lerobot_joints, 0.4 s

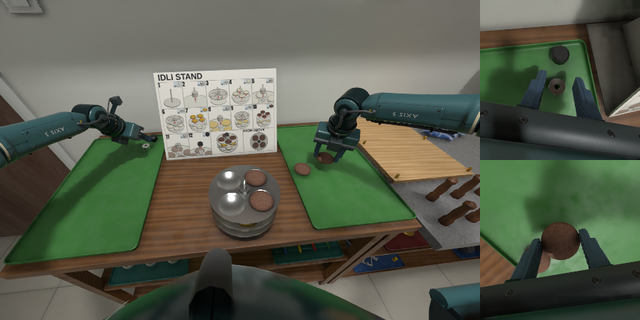R joints 101 53 -115 90 -95 69 68, 534 -343 65, 18 -10 -98, -50 -87 0, 54. L joints 84 39 -100 56 -83 38 -5, 707 298 60, 58 -21 -79, -35 -94 0, 39. Torso joints 327. Base. Camera 111 -9 479, 72 -8 -69, -11 -99 0
{"right_j1.pos": 100.6, "right_j2.pos": 53.5, "right_j3.pos": -114.8, "right_j4.pos": 89.9, "right_j5.pos": -94.9, "right_j6.pos": 69.0, "right_j7.pos": 67.5, "right_grip.pos": 49, "left_j1.pos": 84.4, "left_j2.pos": 38.9, "left_j3.pos": -100.2, "left_j4.pos": 56.1, "left_j5.pos": -83.2, "left_j6.pos": 38.5, "left_j7.pos": -4.7, "left_grip.pos": 36, "t1.pos": 326.9, "forward.pos": 0.0, "left.pos": 0.0, "turn_left.pos": 0.0}

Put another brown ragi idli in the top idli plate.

{"right_j1.pos": 101.7, "right_j2.pos": 53.2, "right_j3.pos": -114.4, "right_j4.pos": 93.3, "right_j5.pos": -95.3, "right_j6.pos": 70.7, "right_j7.pos": 71.5, "right_grip.pos": 47, "left_j1.pos": 84.4, "left_j2.pos": 38.9, "left_j3.pos": -100.2, "left_j4.pos": 56.2, "left_j5.pos": -83.2, "left_j6.pos": 38.5, "left_j7.pos": -4.7, "left_grip.pos": 36, "t1.pos": 326.9, "forward.pos": -0.2, "left.pos": -0.2, "turn_left.pos": 0.0}
